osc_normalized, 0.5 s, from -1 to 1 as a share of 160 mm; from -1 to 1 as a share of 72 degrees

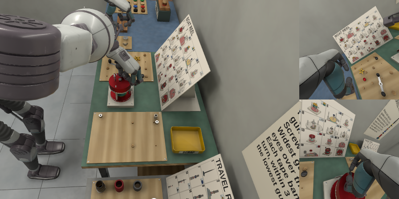R 645 -11 106, 0 -1 -100, 75 -67 1, 7, tips 25 39 132, 26 78 135, 9 54 88. L 606 303 189, 0 -1 -100, -100 0 0, 13, tips 24 -35 134, 26 -81 135, 9 -54 93. Base. Camera 643 -603 728, 11 62 -78, 99 -7 8

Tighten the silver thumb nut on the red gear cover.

[-0.003, -0.001, 0.002, 0.001, 0.003, 0.003, 1.00, 0.001, 0.031, -0.001, 0.001, -0.029, 0.004, 0.000, 0.006, 0.022, 0.000, 0.000, 0.000, 0.000, 0.000, 0.000, 0.78, 0.000, 0.000, 0.000, 0.000, 0.000, 0.000, 0.000, 0.000, 0.000, 0.000, 0.000, 0.000]
